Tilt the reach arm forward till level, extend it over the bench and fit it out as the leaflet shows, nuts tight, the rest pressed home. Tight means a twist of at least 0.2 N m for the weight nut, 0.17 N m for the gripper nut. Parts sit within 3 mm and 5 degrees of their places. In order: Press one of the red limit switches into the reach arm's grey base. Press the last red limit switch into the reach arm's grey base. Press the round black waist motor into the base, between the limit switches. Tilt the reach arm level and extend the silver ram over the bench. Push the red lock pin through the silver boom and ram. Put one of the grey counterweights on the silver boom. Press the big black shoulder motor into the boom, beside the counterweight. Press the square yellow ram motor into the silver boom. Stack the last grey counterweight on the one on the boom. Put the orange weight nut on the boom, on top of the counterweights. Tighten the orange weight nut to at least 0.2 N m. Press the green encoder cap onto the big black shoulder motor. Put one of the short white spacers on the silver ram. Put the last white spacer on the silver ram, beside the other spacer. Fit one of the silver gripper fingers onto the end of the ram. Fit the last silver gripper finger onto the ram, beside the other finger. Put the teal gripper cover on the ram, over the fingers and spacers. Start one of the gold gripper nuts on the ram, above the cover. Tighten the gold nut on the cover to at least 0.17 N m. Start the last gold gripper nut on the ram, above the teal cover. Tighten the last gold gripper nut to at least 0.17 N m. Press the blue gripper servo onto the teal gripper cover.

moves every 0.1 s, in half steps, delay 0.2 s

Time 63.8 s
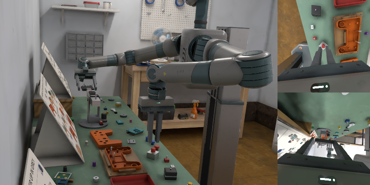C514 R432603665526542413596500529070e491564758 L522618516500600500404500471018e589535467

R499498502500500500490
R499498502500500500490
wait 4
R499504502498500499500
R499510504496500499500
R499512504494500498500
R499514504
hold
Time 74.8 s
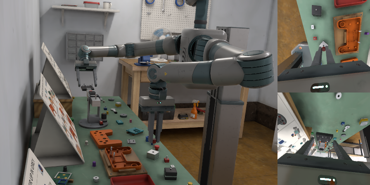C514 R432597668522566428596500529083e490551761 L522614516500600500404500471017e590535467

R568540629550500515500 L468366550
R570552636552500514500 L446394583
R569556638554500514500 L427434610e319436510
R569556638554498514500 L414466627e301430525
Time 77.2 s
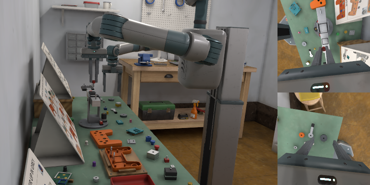C514 R461619726500600500596500529083e520539787 L445585629501600500404501471017e477511549

L494522506
hold
hold
hold
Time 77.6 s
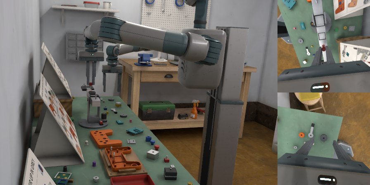C514 R461619726500600500596500529083e519539787 L441590634500600500404500471017e475514556

hold
hold
L501498496
R501498496 L502498494
L502498494
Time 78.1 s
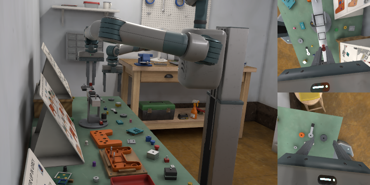C514 R461619726500600500596500529083e520539787 L441590634500600500404500471017e475514556

hold
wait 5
L505500498
L505504498
L505506498
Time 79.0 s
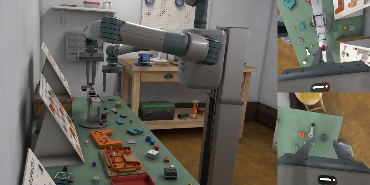C514 R461619726500600500596500529083e519539787 L441590634500600500404500471017e475515556

L505506498
L503506497
L503508497
L503510499
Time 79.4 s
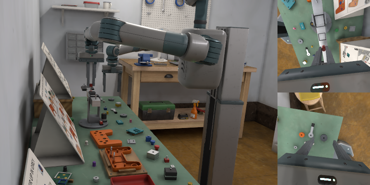C514 R461619726500600500596500529083e519539787 L441591634500600500404500471017e475515556

L503512499
hold
hold
hold
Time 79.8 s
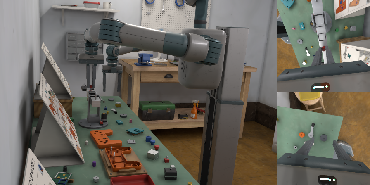C514 R461619726500600500596500529083e519539787 L441593634500600500404500471017e475516555

hold
L503504499
L503510499
L503516499
L503516499
L503516497
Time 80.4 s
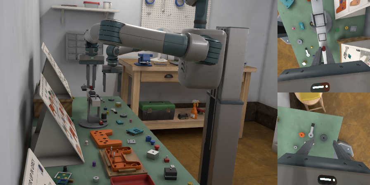C514 R461619726500600500596500529083e519539787 L441594634500600500404500471017e475517556

L503512497
hold
hold
hold
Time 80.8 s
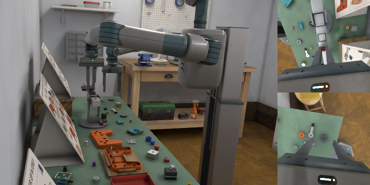C514 R461619726500600500596500529083e519539787 L441597634500600500404500471017e475519555

L503498499
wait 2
L503498499500500500510
hold
R503496499
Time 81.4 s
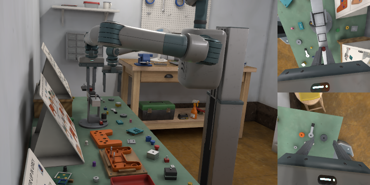C514 R461619726500600500596500529083e519539787 L441597634500600500404500471017e475519556

hold
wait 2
R501498498500500500467
hold
hold
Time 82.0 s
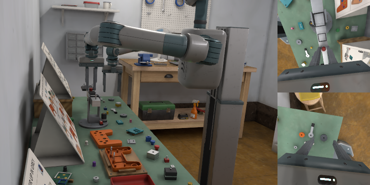C514 R461619726500600500596500529083e519539787 L441597634500600500404500471027e475519556

hold
R503500497
R503514497
R504532499502500501500
R504552499
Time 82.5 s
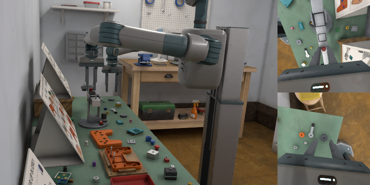C514 R461619726500600499596500529050e519539787 L441597634500600500404500471027e475519556

R503564499e488518492
R503560499
R502544501
R503524499
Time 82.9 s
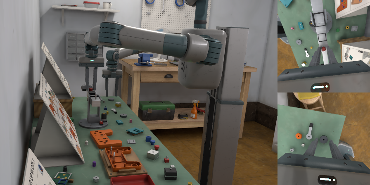C514 R461628726500600500596499529050e518542786 L441597634500600500404500471027e475519556

R503510499 L503498497
hold
hold
hold
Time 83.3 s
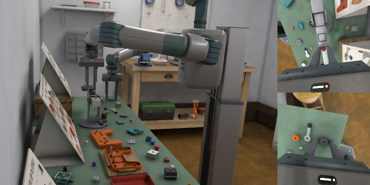C514 R461633726500600500596500529050e518543786 L441597634500600500404500471027e475519556

R501498498500500500460
R501498498500500500460
R503498497500500500461
hold
hold
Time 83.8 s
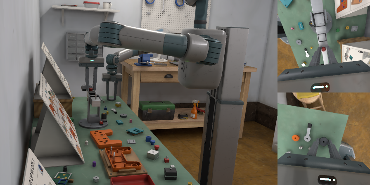C514 R461633726500600500596500529039e518543786 L441597634500600500404500471027e475519555

hold
R501466498 L503466499500500500524
R501432498 L504434493e507458498
R501390498 L520406467500502500500
R503366499 L542402434500504500500
R503348499 L562426399500506500500
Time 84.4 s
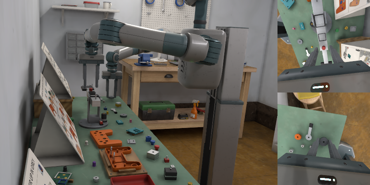C514 R461627726500600500596500529039e518542786 L441591633500600500404500471051e475516555

R503342497e497450501 L576456376
R503344486e489448494 L583482363500504500500
R501350471e472450484 L586492358500506500500
R499374436e444456466 L586498358
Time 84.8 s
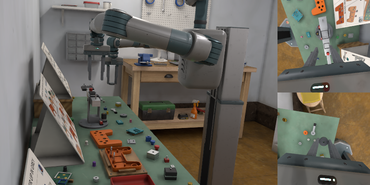C514 R461602726500600500596500529039e520535788 L451580617500600500404500474051e481508540

R496402399e417460446 L586498358499506497500
R494440369e397470429 L587500356
R493470352e388476413 L587500356499506497500
R493488346 L587500356
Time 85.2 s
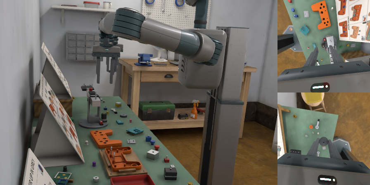C514 R461582715500600500596500529039e513527784 L465579594499600501403499477051e492508516

R494494344 L588500359499506497500
R494496344 L588500359499506497500e632524386
R495498342 L588500359499506497500e642528394
R494498344 L588500359e654532400
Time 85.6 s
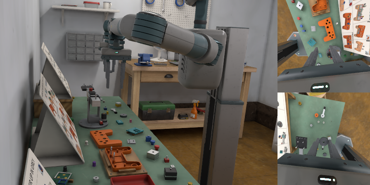C514 R459580689501600501596499529039e495523768 L479579570499600501402499479051e511510494

R494498344 L588500359498504499500e661540413
R494498344 L588500361498506499500e664546427
R494498344 L588500361498506499500e671550440
R493498346 L586498360499506497500
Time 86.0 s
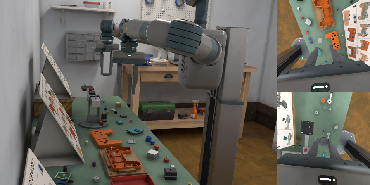C514 R458580663501600501596499529039e479521747 L494579546499600501402500482051e537516477

R493498346 L587500363
R493498348 L587498363498504499500
R493498348e471490349 L587498363498506499500
R493498348 L588498361
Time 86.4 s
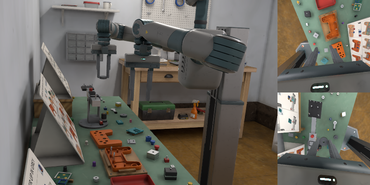C514 R456580636501600501596499529039e468520723 L508579523500600501401500485051e567525467

R494498350 L586500360498506499500
R494500356 L585506362
R494504369 L584520366498504499500e628524529
R495510391 L574552383496504499500e614512530
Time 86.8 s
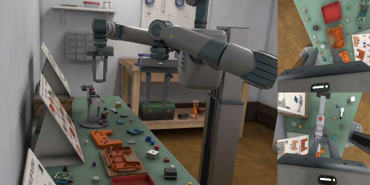C514 R455580610501600501596499529039e464518697 L522579499499600501401500489051e595535467

R497518416 L560588404496506499500e593506530
R498524449 L540620440496506499500e566504523
R498528476 L522640467498506499500e537508515
R498520493 L511638487
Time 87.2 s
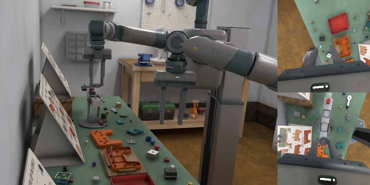C514 R455582591501600501596499529039e465519677 L533589481500600501400500491051e615539472

L503624497497504501500
L504596499
R503498503 L504568501
L502538501
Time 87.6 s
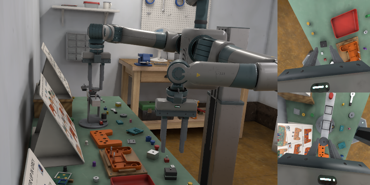C514 R454586589500600500596500529039e465522674 L535612478501600501400501494051e620540474

hold
hold
hold
hold
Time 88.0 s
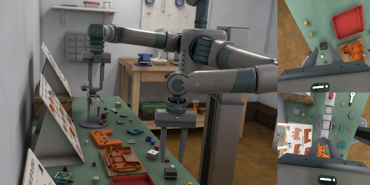C514 R454586589500600500596500529039e465522674 L535619478500600500400500494051e619539474

hold
hold
R502498505 L502496505
L502496507
Le498506499
R501496504
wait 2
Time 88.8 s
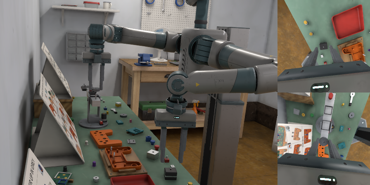C514 R454586590500600500596500529039e465522674 L535619478500600500400500494051e619539474

hold
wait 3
R505500504
R504504506
R504506506
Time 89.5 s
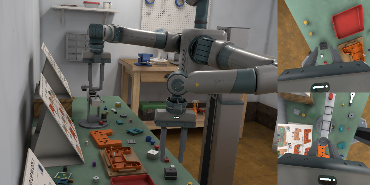C514 R454586590500600500596500529039e465522674 L535619478500600500400500494051e619540474

R502506505
R503506503
R503506503
R502508501
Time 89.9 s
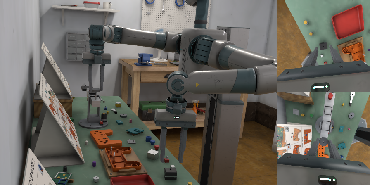C514 R454587590500600500596500529039e465523675 L535619478500600500400500494051e619540474

R501510503
hold
hold
hold
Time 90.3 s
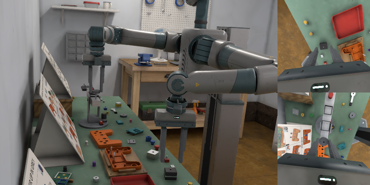C514 R454589590500600500596500529039e465524675 L535619478500600500400500494051e620540474

hold
R504510501
R504522501
R504534501
R501538503
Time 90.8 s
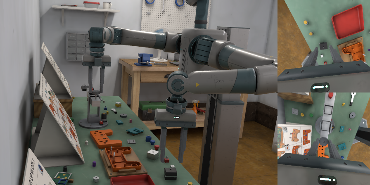C514 R454590590500600500596500529039e465524675 L535619478500600500400500494051e619540474

R501532503
R501522503
hold
hold
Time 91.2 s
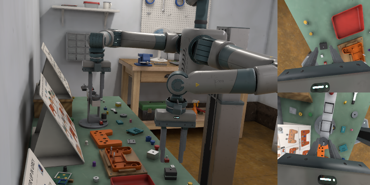C514 R454596590500600500596500529039e465528675 L535619478500600500400500494051e619540474

R501500503
R501498503
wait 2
R501498503498500499510
hold
